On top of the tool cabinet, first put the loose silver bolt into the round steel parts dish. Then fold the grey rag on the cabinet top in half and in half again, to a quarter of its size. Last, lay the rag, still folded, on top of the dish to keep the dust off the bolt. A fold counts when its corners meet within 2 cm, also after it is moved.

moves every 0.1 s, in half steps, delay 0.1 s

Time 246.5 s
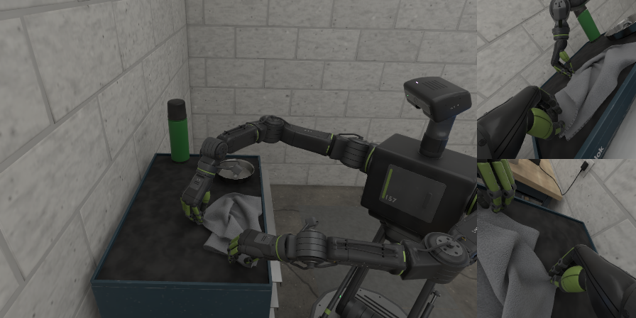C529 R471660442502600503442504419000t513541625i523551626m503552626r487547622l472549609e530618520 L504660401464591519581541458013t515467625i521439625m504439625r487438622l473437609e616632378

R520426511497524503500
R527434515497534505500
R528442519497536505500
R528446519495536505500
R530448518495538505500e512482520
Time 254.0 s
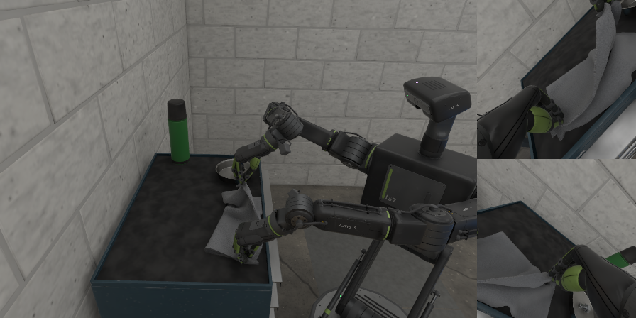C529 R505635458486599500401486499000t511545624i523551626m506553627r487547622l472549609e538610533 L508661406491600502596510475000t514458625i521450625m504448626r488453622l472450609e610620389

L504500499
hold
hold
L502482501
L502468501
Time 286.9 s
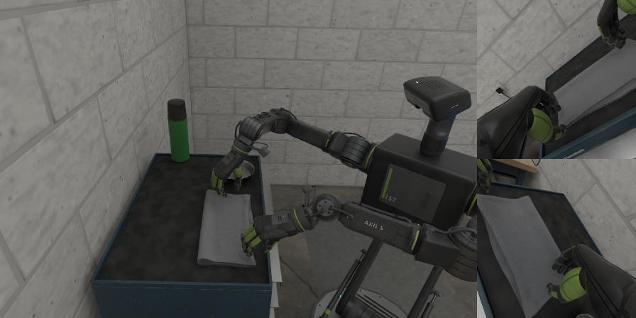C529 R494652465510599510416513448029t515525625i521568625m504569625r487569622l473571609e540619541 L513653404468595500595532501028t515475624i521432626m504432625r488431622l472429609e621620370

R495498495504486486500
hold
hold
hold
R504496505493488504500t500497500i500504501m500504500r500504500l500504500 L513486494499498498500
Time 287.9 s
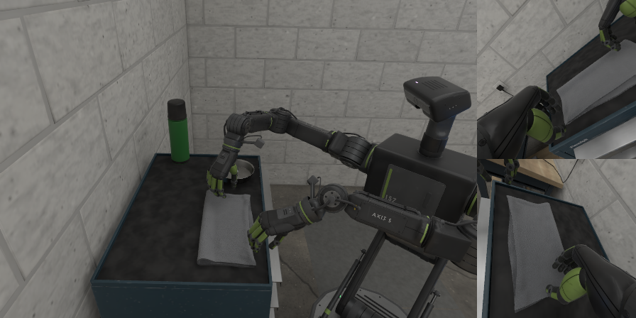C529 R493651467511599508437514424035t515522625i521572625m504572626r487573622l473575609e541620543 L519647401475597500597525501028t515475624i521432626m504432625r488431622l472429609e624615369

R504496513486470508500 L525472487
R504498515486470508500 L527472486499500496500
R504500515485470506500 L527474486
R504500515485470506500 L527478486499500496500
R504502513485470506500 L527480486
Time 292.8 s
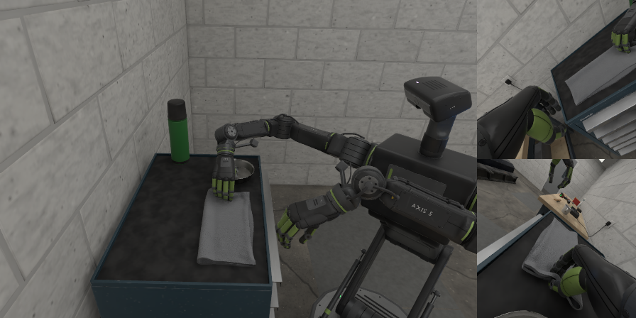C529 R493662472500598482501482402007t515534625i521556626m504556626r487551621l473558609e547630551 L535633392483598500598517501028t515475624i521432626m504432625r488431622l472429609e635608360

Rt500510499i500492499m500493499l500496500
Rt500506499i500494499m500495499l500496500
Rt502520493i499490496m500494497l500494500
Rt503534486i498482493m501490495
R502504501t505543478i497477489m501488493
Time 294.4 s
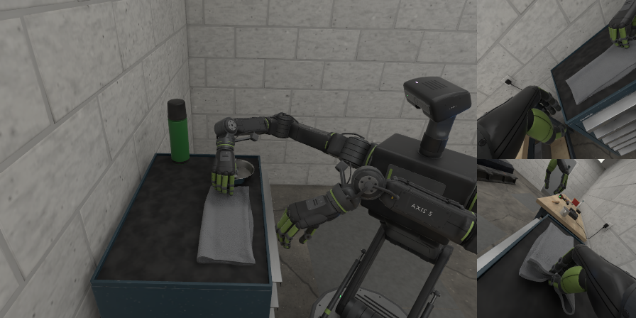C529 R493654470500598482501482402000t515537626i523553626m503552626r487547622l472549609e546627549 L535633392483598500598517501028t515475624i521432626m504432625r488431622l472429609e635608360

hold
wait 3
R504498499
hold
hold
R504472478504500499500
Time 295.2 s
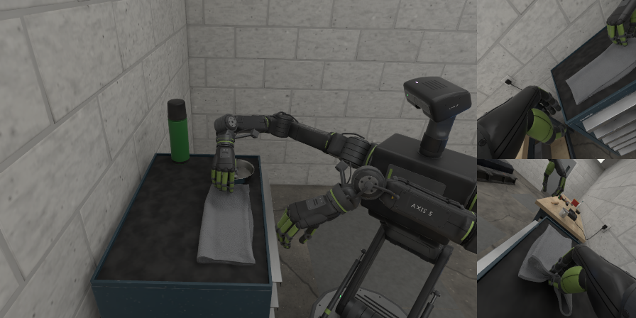C529 R493651469500598482501482402000t515537626i523553626m503552626r487547622l472549609e545627549 L535633392483598500598517501028t515475624i521432626m504432625r488431622l472429609e635608360

R504448455508500500500
R504438443510500499500
R506440442510500499500
R504440443513500501500
R504444443515500500500e478442438
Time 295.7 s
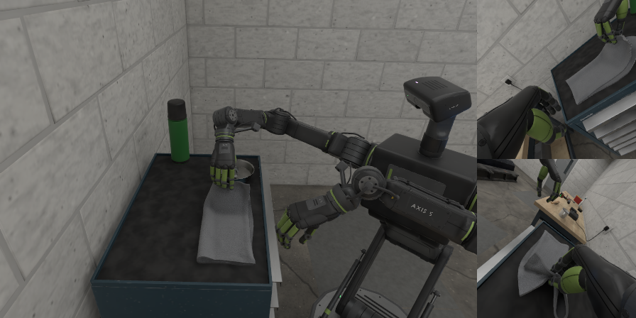C529 R494640459501599488501488401000t515537626i523553626m503552625r487547622l472549609e539619540 L535633392483598500598517501028t515475624i521432626m504432625r488431622l472429609e635608360

R507450438519500501500
R506454432521500502500
R506464427525500501500i496478490m502489495
R508476425529500500500
R509504429531500499500
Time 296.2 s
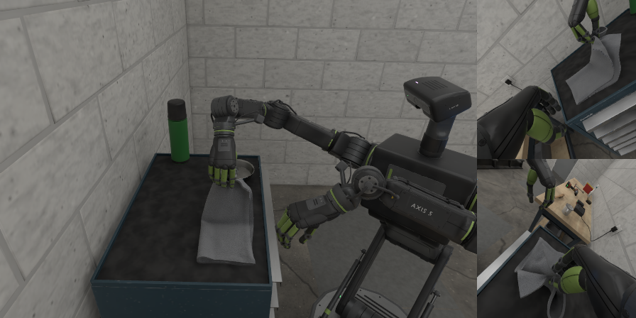C529 R494628442500600507501507400000t515537626i523553626m503551625r487547622l472549609e534603519 L535633392483598500598517501028t515475624i521432626m504432625r488431622l472429609e635608360

R509532435530500502500
R504550443525500501500t505541479e499490415
R503554445521500500500
R504554447517500501500
R506552448513500501500
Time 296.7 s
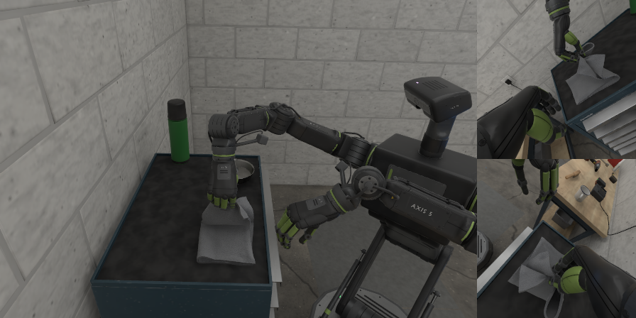C529 R495637426500595532501532405000t515537626i522552626m503550625r487547622l472549609e533598494 L535633392483598500598517501028t515475624i521432626m504432625r488431622l472429609e635608361

R503546453
R502540458
R504534463
R504528470501500502500
R503514482
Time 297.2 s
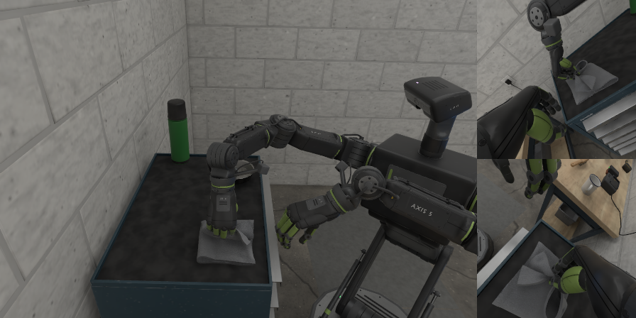C529 R496649414501593537501537407000t515537626i522552626m503550625r487547622l472549609e533603481 L535633392483598500598517501028t515475624i521432626m504432625r488431622l472429609e635608361

hold
hold
hold
hold
R504498501
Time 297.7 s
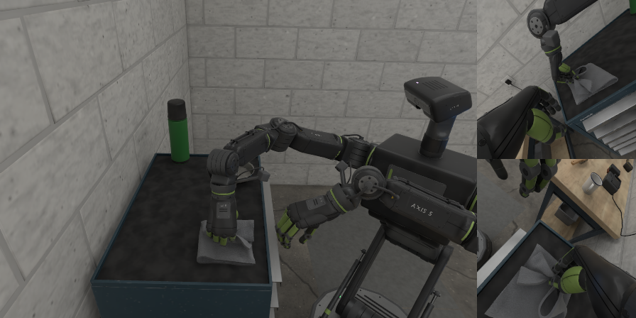C529 R496651411500593537500537407000t515537626i522552626m503550625r487547622l472549609e533604478 L535633392483598500598517501028t515475624i521432626m504432625r488431622l472429609e635608361

hold
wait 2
R502502493506498500500
R504508484510498499500
R505512480513500501500
R505512480515500500500
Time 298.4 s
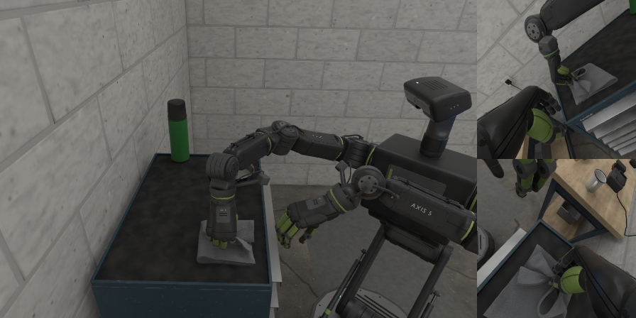C529 R496653409500591541501541409000t515537626i522552626m503550625r487547622l472549609e534605474 L535633392483598500598517501028t515475624i521432626m504432625r488431622l472429609e635608361

R503510482513500501500
R506510484511498501500
R506504492509500502500
R506500498504500501500t505542479
hold
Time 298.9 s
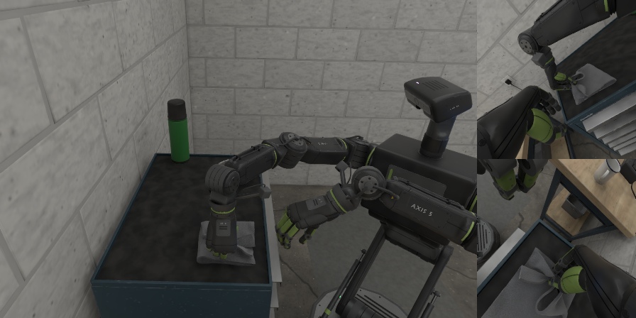C529 R496655406500586551501551414000t515537626i522552626m503550625r487547622l472549609e539609461 L535633392483598500598517501028t515475624i521432626m504432625r488431622l472429609e635608361

hold
hold
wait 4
R505500496
R507500494
R507500496
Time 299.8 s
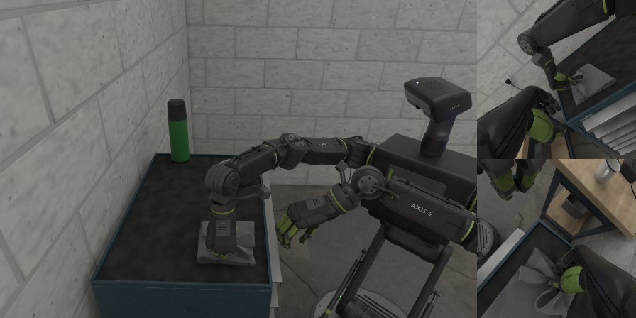C529 R496656405499586550501550414000t515537626i522552626m503550625r487547622l472549609e539609460 L535633392483598500598517501028t515475624i521432626m504432625r488431622l472429609e635608361

hold
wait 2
R504498501
Rt505541479
R504498501t503530487i498488495m502497498r500505501l499505501
Rt501506496i499505500m501510500r500510500l499512501
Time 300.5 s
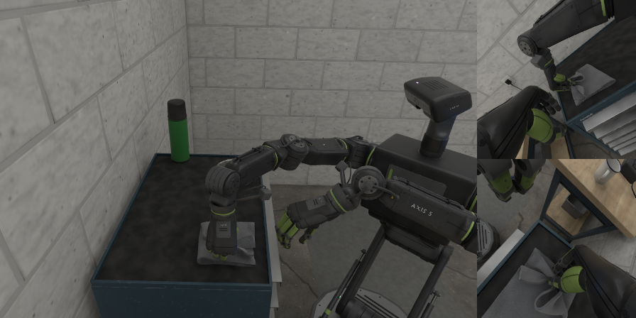C529 R496656405499586550501550414000t515537626i522552626m503550625r487547622l472549609e540609459 L535633392483598500598517501028t515475624i521432626m504432625r488431622l472429609e635608361

Rt500488499i499515499m501514500r500520500l499518500
Rt500485499i499516499m501513500r500515500l500514500
Rt500483500i499514498m501513500r501509500l499511500
Rt500493499i500505499m500507500r501505500l501506500
Rt500499500m500503500
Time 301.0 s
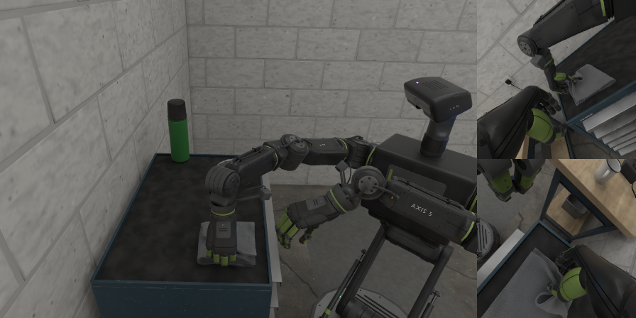C529 R496656405499586550501550414028t515525624i521569625m504567625r487566622l471568610e540610459 L535633392483598500598517501028t515475624i521432626m504432625r488431622l472429609e635608361

hold
Rt500502500i500502500r500498500l501497500
Rt500507499i500499500m500499500r500497500
Rt500510498i500497500m500498500
Rt501509498
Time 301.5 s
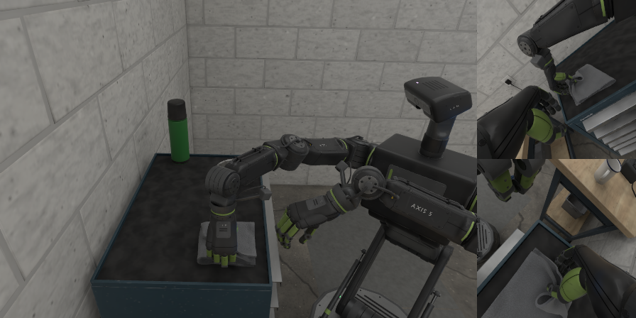C529 R496656405499586550501550414028t515527624i521570625m504570625r488567622l473569610e540610459 L535633392483598500598517501028t515475624i521432626m504432625r488431622l472429609e635608361

Ri500497500m500498500r500498500l500498500
Rt500501500i500499500
Rt500499501r500498500l500498500
Rt499497501
R505494496492500500500i500501500r500498500l500498499
R506488486479500500500t500497501
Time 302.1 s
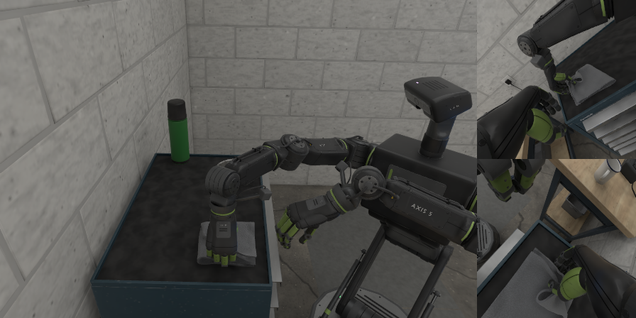C529 R496656405499587550501550413020t515532623i521567625m504567625r488564622l473566610e540610459 L535633392483598500598517501028t515475624i521432626m504432625r488431622l472429609e635608361

R508474483471502500500
R510460491469502501500t500498501e483474559
R513452501471502500500t500494500i500501500m500502500r500507500l500507500
R514450506473502501500t500495500
R512462507478504502500
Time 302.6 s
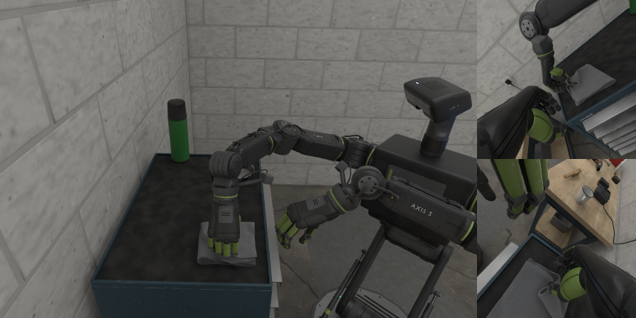C529 R498648401500596527500527404027t515527624i521569625m504568625r488566622l473568609e535604473 L535633392483598500598517501028t515475624i521432626m504432625r488431622l472429609e635608361

R508480506
hold
hold
R504498499
hold
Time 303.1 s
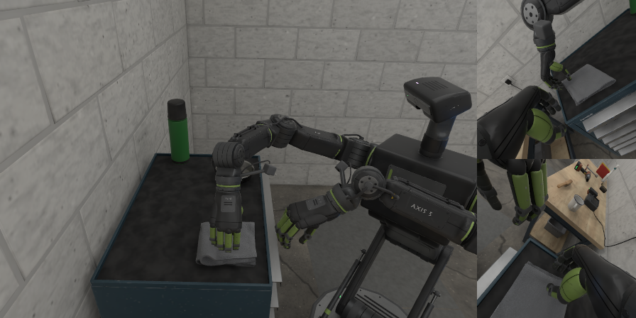C529 R499644402500598519499519402030t515525624i521569625m504569625r488570622l473572609e534602481 L535633392483598500598517501028t515475624i521432626m504432625r488431622l472429609e635608361

hold
hold
hold
hold
R497494534485500500500t500498500i500502500m500502500r500502500l500502500
R494492568471500500500
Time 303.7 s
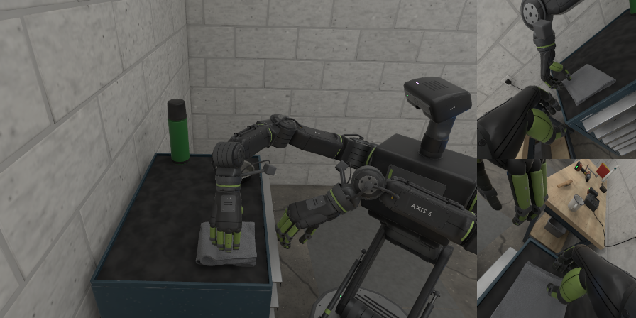C529 R499644402500598519499519402030t515525624i521569625m504569625r488570622l473572609e534602481 L535633392483598500598517501028t515475624i521432626m504432625r488431622l472429609e635608361

R492488590465500500500
R494492587465498500500
R492502581465498502500e505544619
R493512577465498502500e513550611
R494516574468498499500e520554598
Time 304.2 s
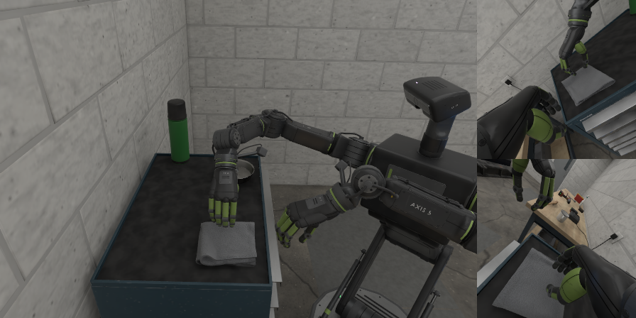C529 R496644423499599486500486401033t515523624i521571625m504571625r488572622l473573609e531610514 L535633392483598500598517501028t515475624i521432626m504432625r488431622l472429609e635608361

R495520570470500498500e522554583
R495518562475500499500e524544568
R496514551479498500500e520530548
R500506529488498501500
R502502508496500501500
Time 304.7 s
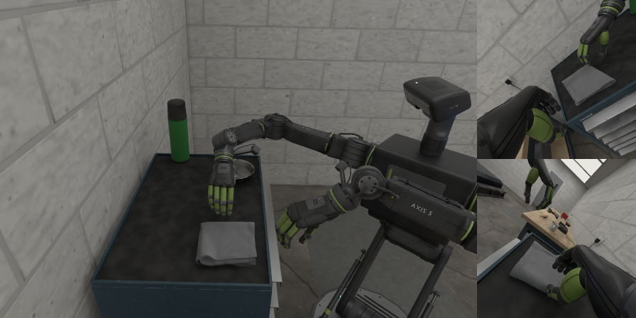C529 R493649439500593463501463407033t515523624i521571625m504571625r488572622l473573609e536622536 L535633392483598500598517501028t515475624i521432626m504432625r488431622l472429609e635608360

hold
hold
R502496501
hold
R500490485506502498500t500487500i500513500m500513500r500512500l500513500 L492502509499502504500
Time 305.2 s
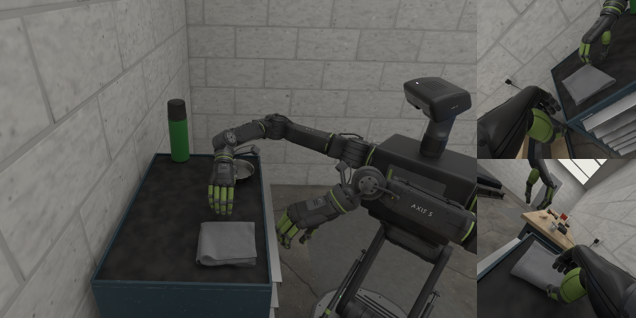C529 R493649439500593463501463407033t515523624i521571625m504571625r488572622l473573609e537623537 L535633392483598500598517501028t515475624i521432626m504432625r488431622l472429609e635608360

R496482455518506497500t500479500i500521500m500521500r500521500l500518500 L472514518501504510500
R493476431527508499500i500518500 L455524523502504514500
R491472426529508498500i500509500 L449526527501504516500
R492476427529510498500l500503499 L452526528501504516500
R493484431529510498500 L452530530501506516500
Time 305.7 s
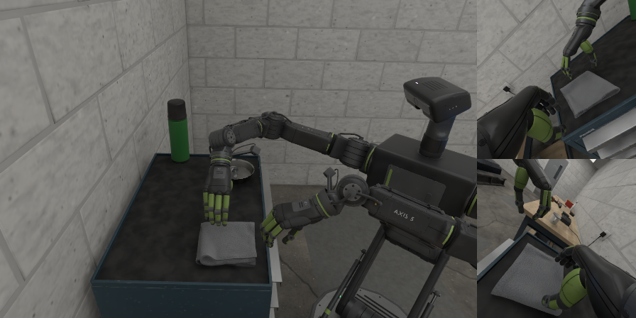C529 R491644426501598481495481402074t515503624i521591625m504592625r488592622l473591609e532615522 L524638397473596501596527498028t515475624i521432626m504432625r488431622l472429609e630612363

R493494431527508499500e493458394 L454534530501506518500e471530523
R491504432527508499500 L454538528501504518500
R492508434527508499500 L455538525501504516500
R493512438525508499500 L457538525500504515500
R496520451519506501500 L468532519501504512500
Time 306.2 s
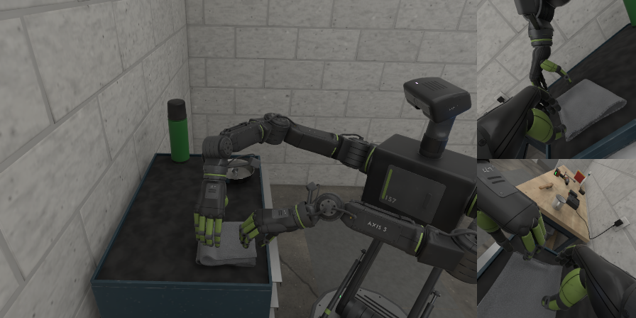C529 R488645408502600506487506401075t515502624i521592625m504592625r488593622l472594608e531606493 L510648404459591503591541494028t515475624i521432626m504432625r488431622l472429609e622621369

R500532471513504501500 L483522513500502508500
R501538489 L493512506
R503538497 L499506504
R502526501
R504512501
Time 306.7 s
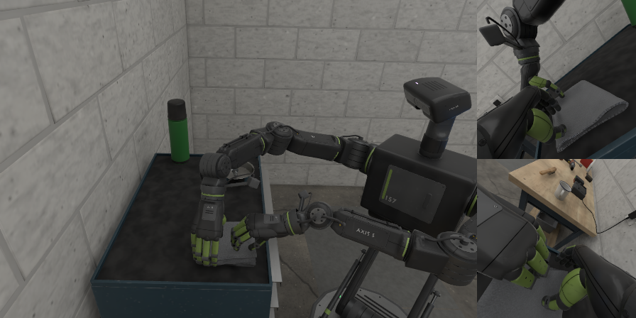C529 R487654403503599514484514402075t515502624i521592625m504592625r488593622l472594608e532609481 L505653407455589503589545493028t515475624i521432626m504432625r488431622l472429609e619626373

hold
hold
hold
L504500501
L504504501
L504508499
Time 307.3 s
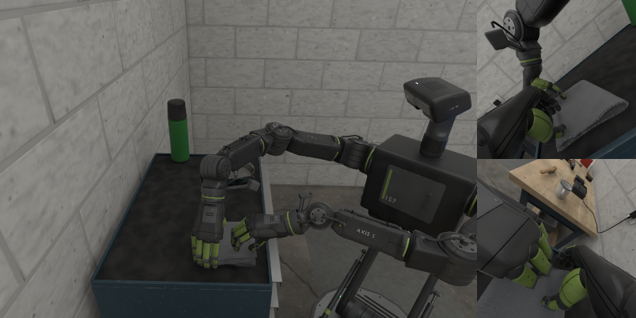C529 R487655403503599514484514402075t515502624i521592625m504592625r488593622l472594608e531609481 L506653407455589503589545493028t515475624i521432626m504432625r488431622l472429609e619627372

L504508499
L504508499502500501500
L504508499
L504508499
L504508501
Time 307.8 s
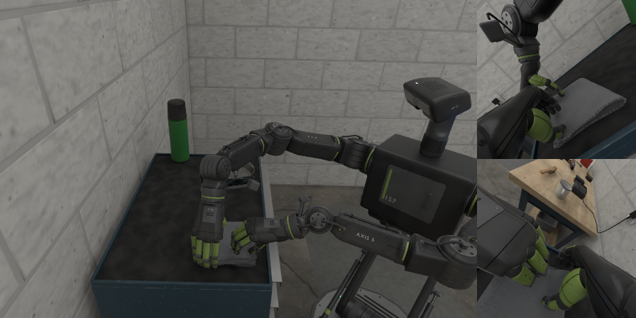C529 R487655403503599514484514402075t515502624i521592625m504592625r488593622l472594608e531609481 L506656406454589504589546493028t515475624i521432626m504432625r488431622l472429609e619629372

L504506501
hold
L502496499t501501500
hold
hold
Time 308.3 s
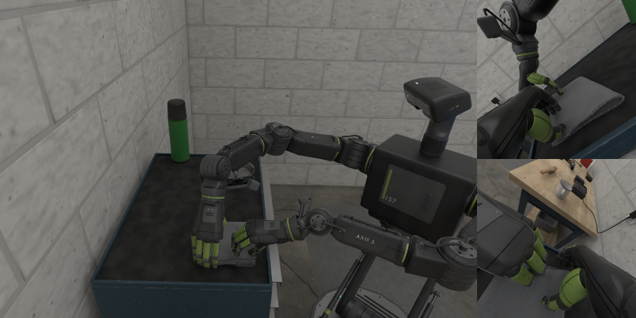C529 R487655403502599514484514402075t515502624i521592625m504592625r488593622l472594608e531609481 L506657406455589504589546493027t515474624i521432626m504432625r488431622l472429609e620630372

L504498501
hold
hold
R502496506
R499496513
R499498517
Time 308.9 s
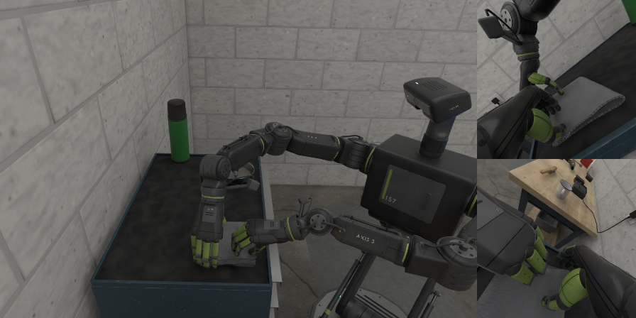C529 R487655403502599514484514402075t515502624i521592625m504592625r488593622l472594608e531609482 L506657406455589504589546493027t515474624i521432626m504432625r488431622l472429609e620629372

R499498517
R498496515 Lt500502501
R500496515
hold
hold
